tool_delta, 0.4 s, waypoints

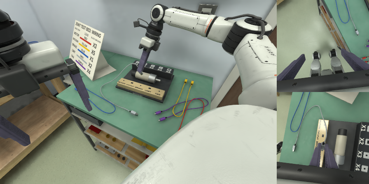R 12 349 541, -29 95 -7, 41 19 89, 13. L -188 243 156, 0 100 0, 76 0 65, 128. Base. Head -40 44. Camera 488, 0 69 72, 100 0 0

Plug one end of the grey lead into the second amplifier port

R526608487491557491487 L500500500500500500500 B500500500
